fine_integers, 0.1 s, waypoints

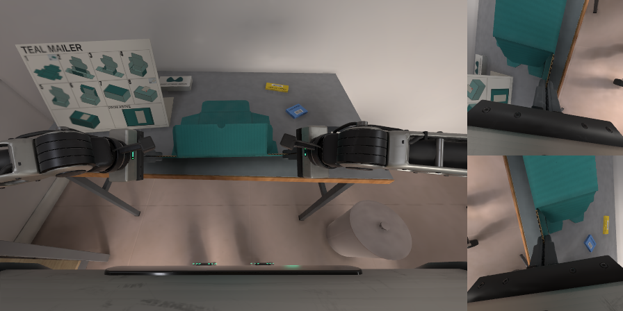R 378 -151 127, 51 25 -82, 85 2 53, 2. L 371 212 127, 52 -23 -82, -85 -1 -53, 2. Base. Head 0 56. Camera 111 0 519, 56 0 -83, 0 -100 0
37827,-15135,12731,18942,20698,8127,203,37137,21166,12730,-19160,20357,-8082,203,0,0,0,-16,9785

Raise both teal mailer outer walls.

37413,-15041,11684,17979,19973,9095,58,36772,21511,11684,-18191,19634,-9024,0,-37,-3,0,-15,9779
